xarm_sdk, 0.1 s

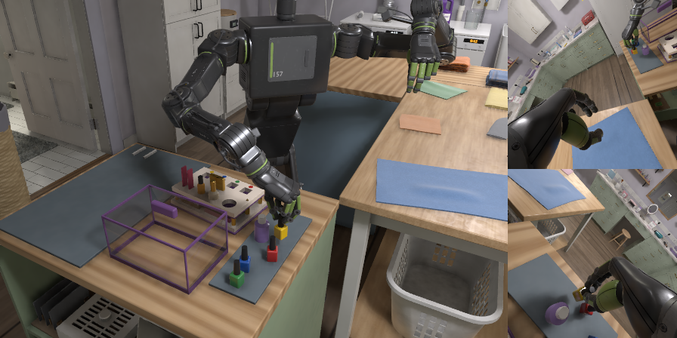R 613 -198 106, 0 0 -100, 45 89 0, 6, tips 15 34 124, 23 55 125, 6 56 126, -10 41 58, -22 41 52. L 400 250 324, 1 0 -100, -91 42 -1, 32, tips 15 -23 124, 24 -70 125, 7 -70 125, -10 -41 66, -21 -39 60. Base. Camera 1366 -479 698, -83 23 -50, 26 96 1
right.set_servo_cartesian([613.2, -198.0, 106.2, -180.0, 0.0, 153.2])
right.set_gripper_position(56)
right.move_thumb(15.4, 34.0, 124.4)
right.move_index(23.5, 55.1, 125.4)
right.move_middle(6.0, 55.5, 125.8)
right.move_ring(-9.8, 41.1, 58.0)
right.move_little(-21.8, 41.2, 52.4)
left.set_servo_cartesian([400.0, 250.0, 324.3, -179.6, 0.1, -115.0])
left.set_gripper_position(285)
left.move_thumb(15.3, -23.2, 123.9)
left.move_index(24.1, -70.4, 125.2)
left.move_middle(6.6, -70.4, 125.2)
left.move_ring(-10.4, -40.6, 66.3)
left.move_little(-21.5, -38.7, 60.0)
base.move(0.0, 0.0, 0.0)

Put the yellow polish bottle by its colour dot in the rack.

right.set_servo_cartesian([612.5, -197.8, 138.1, -180.0, -0.1, 153.2])
right.set_gripper_position(0)
right.move_thumb(15.4, 40.2, 122.8)
right.move_index(22.8, 52.1, 124.3)
right.move_middle(5.9, 51.7, 124.2)
right.move_ring(-9.8, 41.4, 57.7)
right.move_little(-21.3, 40.5, 52.9)
left.set_servo_cartesian([399.8, 250.0, 324.4, -179.6, 0.0, -115.0])
left.move_thumb(15.4, -23.2, 123.8)
left.move_index(24.0, -69.8, 125.1)
left.move_middle(6.5, -69.6, 125.2)
left.move_ring(-10.4, -40.7, 65.9)
left.move_little(-21.3, -38.7, 60.0)
base.move(-0.2, -0.1, 0.0)
